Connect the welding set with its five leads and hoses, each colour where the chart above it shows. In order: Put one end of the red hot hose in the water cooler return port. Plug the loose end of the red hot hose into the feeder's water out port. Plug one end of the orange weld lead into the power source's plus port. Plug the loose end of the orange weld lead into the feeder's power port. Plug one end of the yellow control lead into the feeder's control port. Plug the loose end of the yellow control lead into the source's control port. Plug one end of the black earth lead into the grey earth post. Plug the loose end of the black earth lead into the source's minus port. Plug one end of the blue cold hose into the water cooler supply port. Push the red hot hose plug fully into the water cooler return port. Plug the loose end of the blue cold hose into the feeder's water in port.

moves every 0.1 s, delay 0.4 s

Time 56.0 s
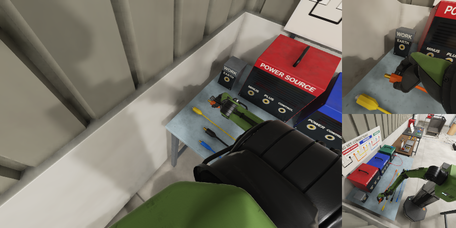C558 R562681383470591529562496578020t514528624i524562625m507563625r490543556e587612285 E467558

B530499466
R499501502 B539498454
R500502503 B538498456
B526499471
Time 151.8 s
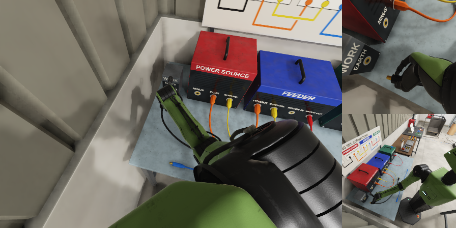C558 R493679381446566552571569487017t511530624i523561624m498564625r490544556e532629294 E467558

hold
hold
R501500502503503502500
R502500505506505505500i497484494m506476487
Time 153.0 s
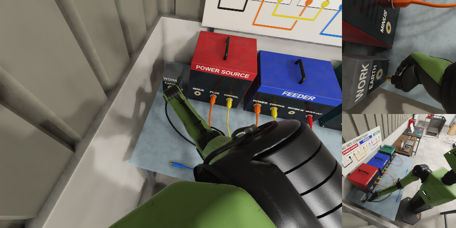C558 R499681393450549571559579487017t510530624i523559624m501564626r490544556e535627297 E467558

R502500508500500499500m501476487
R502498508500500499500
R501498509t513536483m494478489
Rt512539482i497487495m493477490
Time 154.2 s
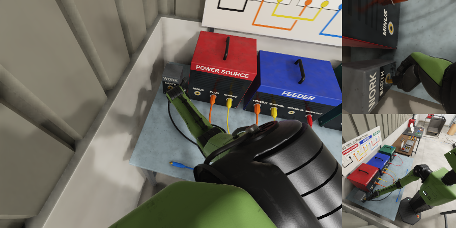C558 R501682400452540578553584489015t504533622i522558624m508567627r490544556e535626301 E467558

R495499482501500503500
R496501491501500502500
R498501497
R499500500500500500500
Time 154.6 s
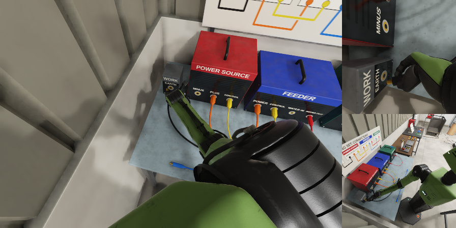C559 R499682394450537579549587491014t504533622i524556623m512566627r490544556e537628294 E467558

hold
hold
R499500498501497498500
R499501496502493496500
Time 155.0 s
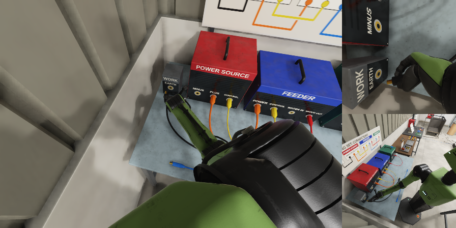C558 R498681390449534579546589492014t504533622i524556623m512566627r490544556e538630290 E467558

R499502494503490494500
R498501492504487492500
R497501491505485491500
R496501491505485491500
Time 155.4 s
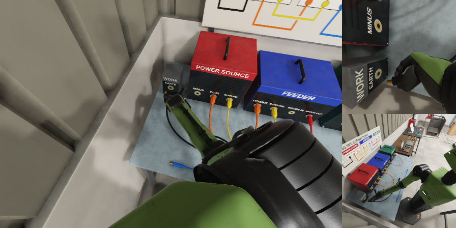C558 R498681390448534578547588493014t504533622i524556623m512566627r490544556e538630290 E467558

R496502491505485491500
R496501491505485491500
R497501491505485490500
R497501491505485490500
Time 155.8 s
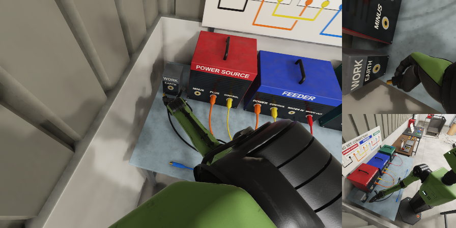C558 R496682387438536569556582507014t504533622i524556623m512566627r490544556e540631287 E467558

R496501492505486491500
R496501492505486491500
R496501491505486490500
R496501491506485490500
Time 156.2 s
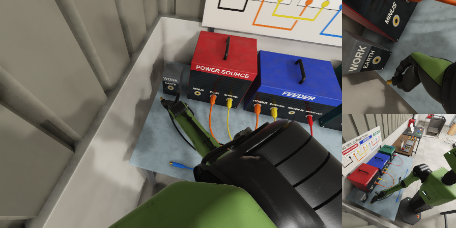C558 R495683383429541557564573526014t504533622i524556623m512566627r490544556e543632284 E467558

R496501491506485491500
R496501490506486491500
R495500490506486490500
R495501491506486490500
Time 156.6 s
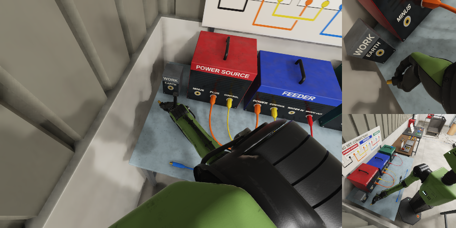C558 R493683379425548545566561545014t504533623i524556623m512566627r490544556e544632281 E467558

R495501491506486490500
R495501490506486490500
R495500490507486490500
R495501491507487491500
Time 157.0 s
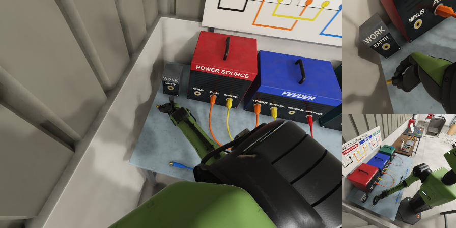C558 R491683375424556533562546564014t505533623i524556623m512566627r490544556e545633278 E467558

R496501493505489493500
R497500494503492494500
R498499497502496497500
hold
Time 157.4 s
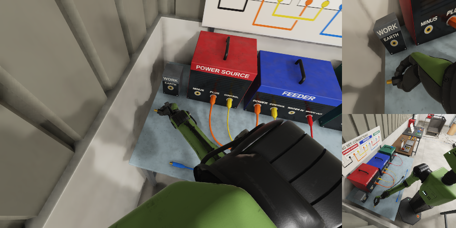C558 R489684371427564523553531579014t505533623i524556623m512566627r490544556e546633276 E467558

hold
R499507500499500500500
R499514500498500499500
R499516500498500499500
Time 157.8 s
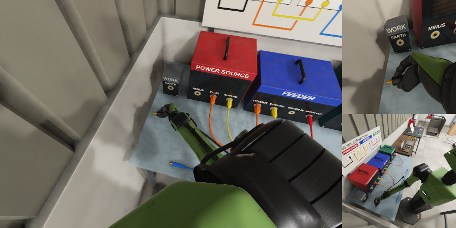C558 R488684369430569519545522587014t505533623i524556623m512566627r490544556e546633274 E467558

R500514500498500499500
R500511500498500499500
R500508500t511529489i497490496m494479491
R500505500t504510498i499497499m497493498
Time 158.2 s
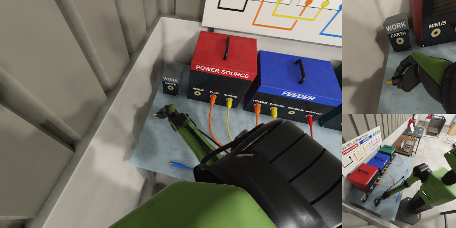C558 R487687369431570518545523586014t505533623i524556623m512566627r490544556e545633275 E467558

Rt500499500i500501500m500501500
Rt500498500i501502500m501502500
R501500499t500498499i501504500m502503499
Rt500497499i500504500m501504499
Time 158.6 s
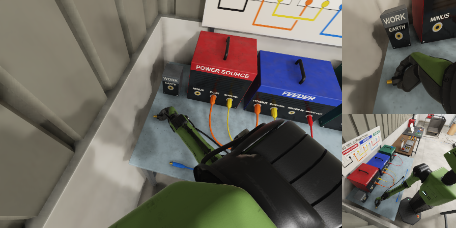C558 R487692369432571517546524586014t504533623i524557623m512566627r490544556e543633276 E467558

Rt505489501i500514502m498509499r500498504
Rt508489502i500515502m497507499r500497506
Rt508492502i499510501m496503499r500497507
Rt505497500i499504500m496500499r500499505
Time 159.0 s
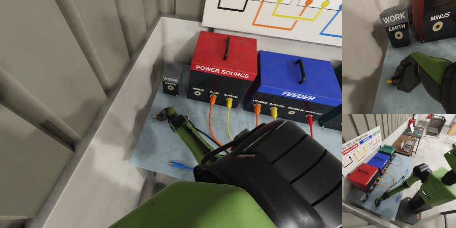C558 R487693369432571517546524586020t504529623i525559623m512569627r490544556e543634276 E467558

Rt503499500m497499500r500500504
Rt502500500
R500499500
R499492500501500501500
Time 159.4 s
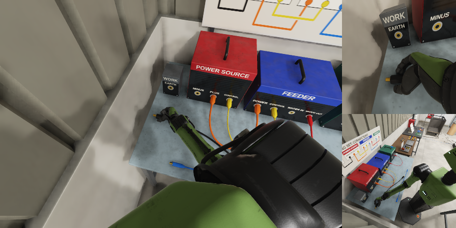C558 R488693369432571517546524586042t511519624i524574625m510577626r490540562e543633276 E467558

R499484500502500501500
R500476500503500501500
R500471499503500502500
R500473499503499502500
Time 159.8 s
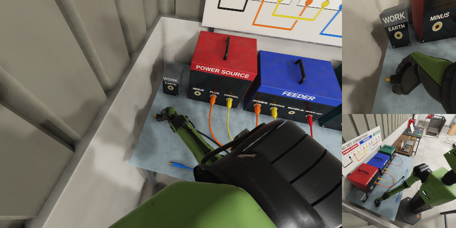C558 R488693369432571517546524586042t514518624i524575625m507576626r490540565e543633276 E467558

R499479500503499501500
R499489500
hold
hold
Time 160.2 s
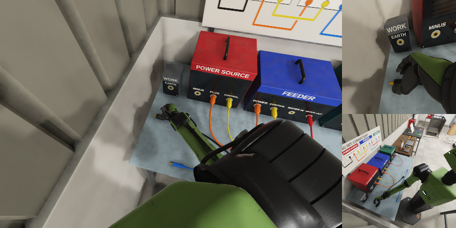C558 R488683369430569519545522586042t515518624i524575625m507576626r490540566e546633274 E467558

R509500499500500498500
R520499498500501496500t501501500m500499499
R533498498499502494500m500499500
R542498498498502492500
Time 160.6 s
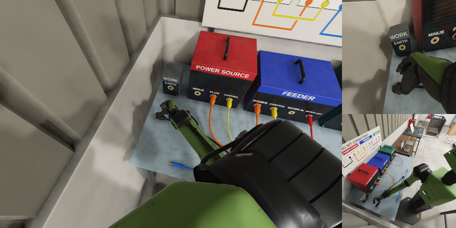C558 R487677369430568520544520587042t515518624i524575625m507576626r490540566e548633273 E467558

R546498498498502490500
R546498498498502489500
R546498498499502489500
R547498498499502489500
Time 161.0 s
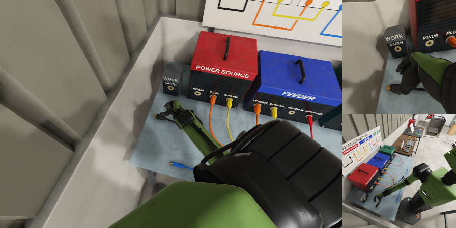C558 R496677368434572521547518587041t515519624i524575625m507575625r490540566e555632273 E467558

R547497498499502489500
R544497499499501489500
R536498499499501491500
R525498499499501493500
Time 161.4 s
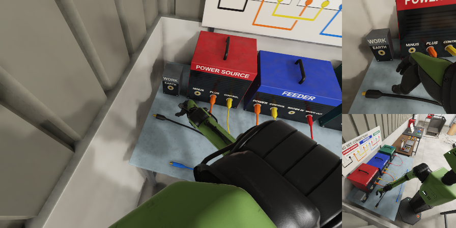C558 R516677367446582521551513585041t515519624i524575625m507575626r490540566e570626274 E467558

R513499499
hold
hold
hold
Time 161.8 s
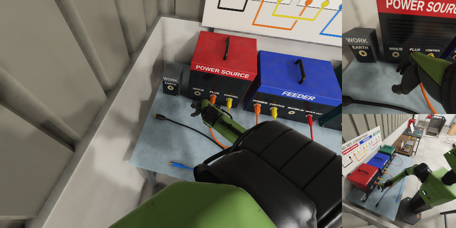C558 R534676367459589520554506584041t515519624i524575625m507575626r490540566e583618276 E467558

B496500504
B483500516
B467499532
B456498544
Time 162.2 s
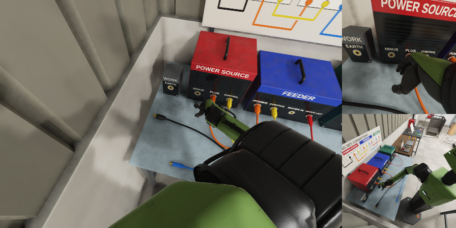C558 R538676366462590520555505583041t515519624i524575625m507575626r490540566e585616276 E467558

R501497496 B454498545
B461499537
B476499523
B495500513
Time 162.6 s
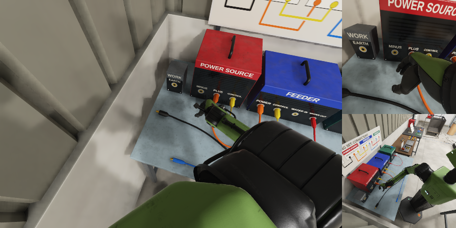C559 R538676366462591520555505583041t515519624i524575625m507575626r490540566e585616275 E467558

R499503504 B515500517
R497502503 B533501533
B543502547
B544502548
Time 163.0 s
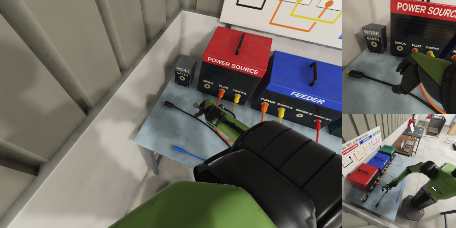C558 R537675367462590520555504583041t515519624i524575625m507575626r490540566e584616278 E467558

B535501537
B519500521
R504497494
hold
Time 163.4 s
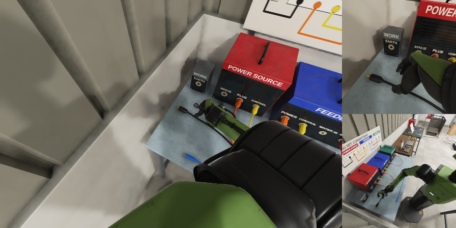C558 R537676367462590520555505583041t515519624i524575625m507575626r490540566e587616273 E467558

hold
hold
hold
hold
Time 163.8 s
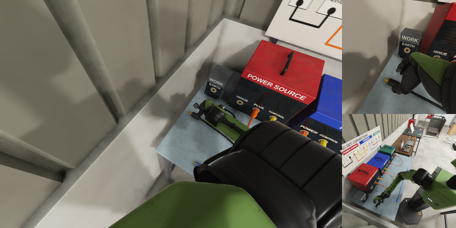C558 R538676366462591520555505583041t515519624i524575625m507575626r490540566e585616276 E467558

R501499498
hold
hold
R496508507500501500500
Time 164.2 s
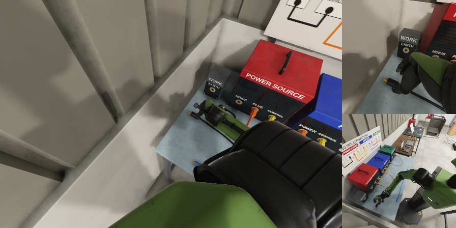C559 R538676366462590520555505583041t515519624i524575625m507575626r490540566e586616275 E467558

R493515514499502501500
R492518516499502501500
R493516515499501501500
R496509509500501501500
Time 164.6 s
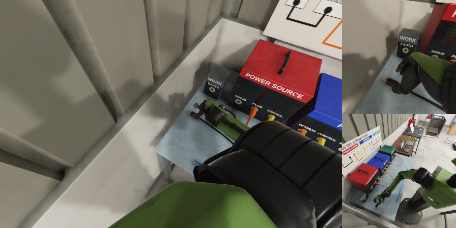C558 R537676367462590520555505583041t515519624i524575625m507575626r490540566e585616277 E467558

R499502504
hold
hold
R501508498499501500500
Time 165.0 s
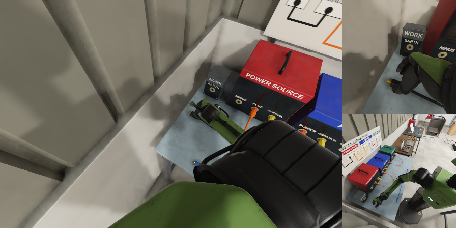C558 R534683373461590520557507582041t515519624i524575625m507575626r490540566e576622279 E467558

R502516497498501500500
R501519498497501500500
R501517499498501500500
R500514499498501500500
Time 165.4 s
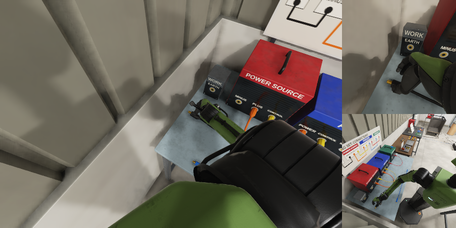C558 R534683373461590520557507582041t515519624i524575625m507575626r490540566e575622279 E467558

R501511500
R500506500
hold
R500500500
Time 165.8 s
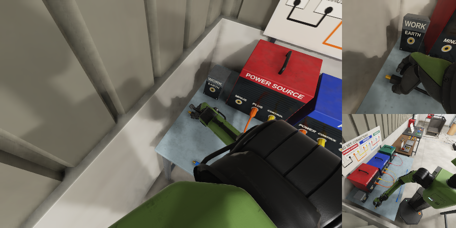C558 R535691372461590517559510580041t515519624i524575625m507575626r490540566e572624279 E467558

Rt500504500i500497500m500495500
Ri500496500
Rt500504500i500496500m500494500
Rt500504500i500496500m500494500
Ri500496500m500494500
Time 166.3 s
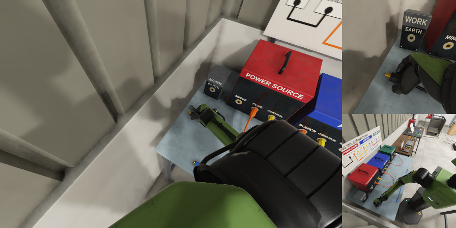C558 R535694372461591516559511580041t515519624i524575625m507574626r490540566e570625280 E467558

Rt499504500i500496500m500494500
Rt499504500i500496500m500494499
Rt500499500i500496500m500499499
Rt500499500i500496500
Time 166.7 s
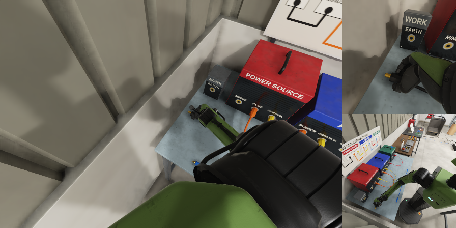C558 R535694372461591516559511580029t516524624i524569625m507567626r490540566e570625280 E467558

Ri500496500
Ri500495500
Rt501516496i499495498m499494497r500500499
Rt503530490i498489496m499487495r500500497
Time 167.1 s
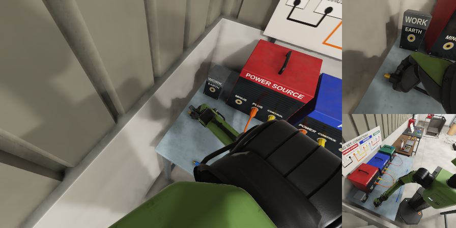C558 R535694372461591516559511580025t515524625i524564625m507564626r490540566e570625280 E467558

R500498500t505540483i497483493m499483492
R501489500501500500500t504537484i497481492m499482492r500500497
R502480501503499499500i497480492m499481491r500500497
R507475505504499498500
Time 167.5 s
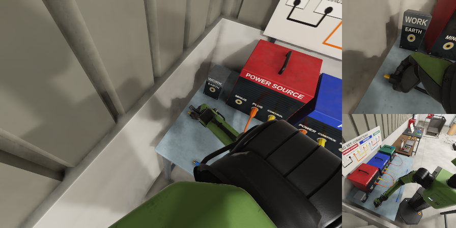C558 R535694372461591516559511580022t515526624i524563625m506563624r490540565e570625280 E467558

R511475507504500498500r500500497
R507484505
R502495502t504537484r500501497
hold
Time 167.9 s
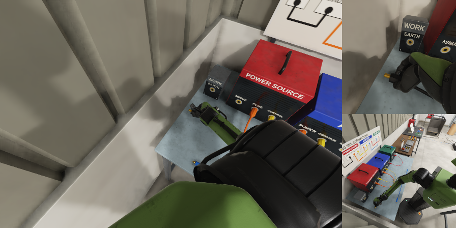C558 R536688373462590518558508581020t516528624i523563625m508563625r490541561e573623279 E467558

hold
R500498500499503501500r500501499
R501498501498507502500
R502498502497512503500
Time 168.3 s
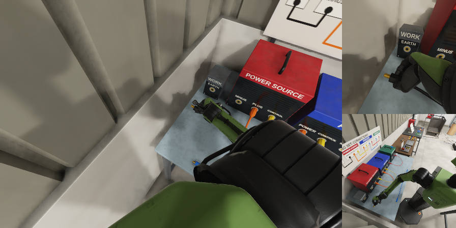C558 R539683375463590521559505581020t516528624i523562625m508562625r490541558e577620280 E467558

R503498502496515504500
R502497502496517504500
R502497502496517504500
R502496502497518504500
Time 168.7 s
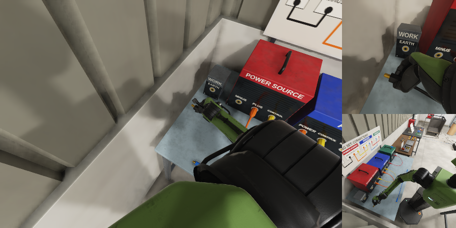C558 R539682375463590522564508576020t516528624i523562625m508563625r490542556e577621281 E467558

R502496502497518504500
R502497503497518504500
R502498503497518503500
R502497502497517503500
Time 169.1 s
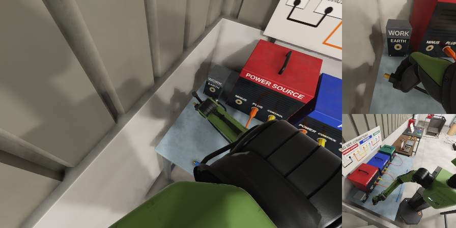C558 R541681376463589527580516558020t516528624i523562625m509563625r490542556e574622283 E467558

R501496502497517503500
R502496502497518503500
R502497503497518502500
R501497502498518502500
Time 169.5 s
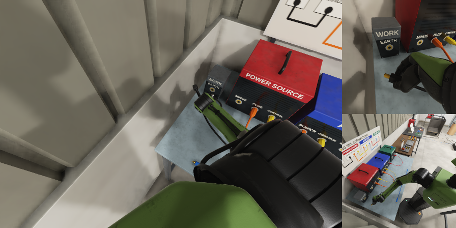C558 R542680377466588532591523533020t515528624i523562625m509563625r490542556e569623287 E467558

R501496503498518502500i498482493m496480490r500501499
R501496503498518502500
R501496502498518501500
R501497502498518501500
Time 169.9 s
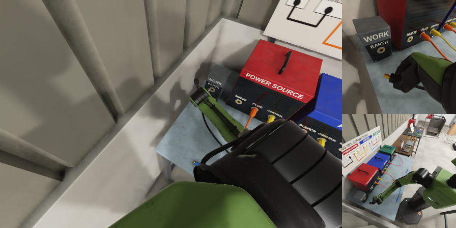C558 R543679378471588537596528508020t515528624i523562625m509563625r490542556e564624291 E467558

R502497503498518501500
R502497504498519500500
R503497505498518500500
R507500510500516500500
